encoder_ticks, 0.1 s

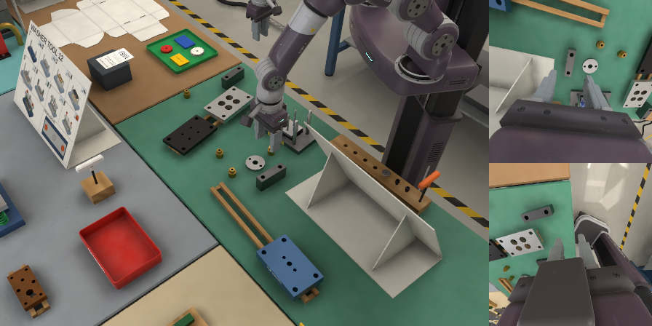R joints 15 26 31 102 0 21 40, 400 -279 1028, 0 0 -100, -82 -57 0, 30. L joints 9 41 13 93 1 33 -161, 485 251 1044, -1 -1 -100, 47 -88 0, 52. Torso joints 869. Base. Camera 709 1157 1974, -12 -66 -74, -99 17 0
2218,2340,2402,3213,2050,2283,2503,30,2145,2513,2199,3107,2055,2426,216,52,869,0,0,2048

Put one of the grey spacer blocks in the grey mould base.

2217,2341,2402,3212,2050,2284,2504,30,2145,2589,2229,3070,2047,2350,221,48,869,0,0,2048
